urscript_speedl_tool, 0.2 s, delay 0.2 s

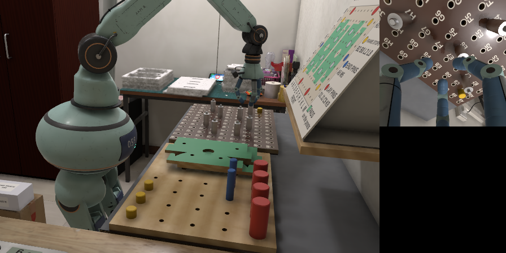R 244 330 1303, 1 100 1, -13 0 99, 36, tips 0 -26 147, 22 13 146, -23 13 146. Base. Camera 1311, 1 32 95, 100 -3 0

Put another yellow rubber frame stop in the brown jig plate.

speedl(in_tool([0.154, -0.199, -0.002, 0.00, 0.00, 0.00]), a=5)
rq_move(190)
set_thumb([0.000, 0.000, 0.000])
set_index([0.000, 0.000, 0.000])
set_middle([0.000, 0.000, 0.000])
set_base([0.000, 0.000, 0.00])
